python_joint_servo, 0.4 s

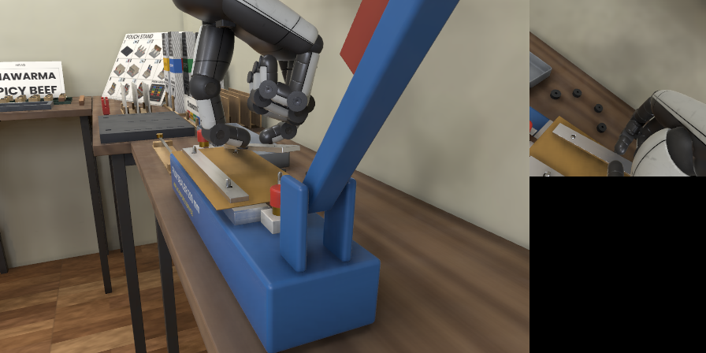R joints 18 -9 106 -1 56 -38, 573 -100 96, 0 0 -100, 100 -1 0, 3, tips 24 48 155, 26 81 157, 9 63 91, -14 60 81, -31 58 74. Torso joints 203. Base. Camera 411 -507 205, 37 88 -31, 92 -39 0
arm.servo_j([0.306, -0.150, 1.843, -0.023, 0.981, -0.665])
arm.gripper.move(0.003)
arm.move_thumb(0.024, 0.048, 0.155)
arm.move_index(0.026, 0.081, 0.157)
arm.move_middle(0.009, 0.063, 0.091)
arm.move_ring(-0.014, 0.060, 0.081)
arm.move_little(-0.031, 0.058, 0.074)
torso.move(0.203)
base.move(0.000, 0.000, 0.000)

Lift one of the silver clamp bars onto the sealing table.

arm.servo_j([0.308, -0.152, 1.839, -0.025, 0.988, -0.669])
arm.gripper.move(0.000)
arm.move_thumb(0.026, 0.057, 0.151)
arm.move_index(0.028, 0.073, 0.152)
arm.move_middle(0.009, 0.063, 0.090)
arm.move_little(-0.031, 0.059, 0.073)
